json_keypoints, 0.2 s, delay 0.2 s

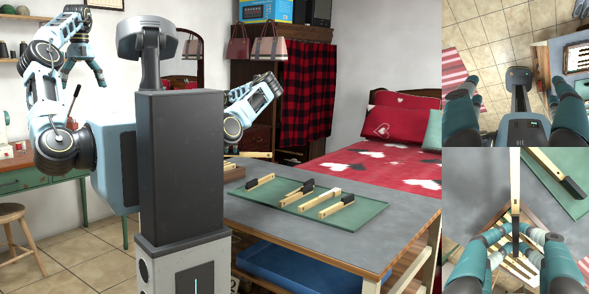R 449 -533 132, 0 1 -100, -85 53 1, 5, tips 19 -10 131, 19 11 130, -19 11 131, -19 -10 131. L 475 60 429, 0 0 -100, 0 -100 0, 112, tips 19 66 131, 19 -66 131, -19 -66 131, -19 66 131. Base. Camera -874 406 520, 81 -54 -23, -56 -83 0
{"right": {"points": [449.1, -533.6, 251.9, 459.2, -539.5, 131.8, 438.2, -526.2, 132.0], "thumb": [18.6, -10.0, 131.0], "index": [18.6, 11.0, 130.5], "middle": [-18.6, 11.0, 130.8], "ring": [-18.6, -10.1, 130.5]}, "left": {"points": [475.2, 59.2, 548.8, 475.1, -6.3, 428.6, 475.1, 125.4, 428.9], "thumb": [18.6, 66.1, 131.0], "index": [18.6, -66.1, 131.0], "middle": [-18.6, -66.1, 131.0], "ring": [-18.6, 66.1, 131.0]}, "base": [0.0, 0.0, 0.000]}

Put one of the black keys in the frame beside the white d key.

{"right": {"points": [487.9, -476.1, 252.1, 497.9, -477.5, 132.1, 478.4, -473.0, 132.1], "thumb": [18.6, 1.2, 126.0], "index": [18.6, -8.6, 119.9], "middle": [-18.6, -8.0, 121.7], "ring": [-18.6, 8.0, 120.9]}, "left": {"points": [475.0, 59.6, 548.6, 474.8, -6.1, 428.4, 474.8, 125.6, 428.7]}, "base": [0.1, 0.0, 0.000]}
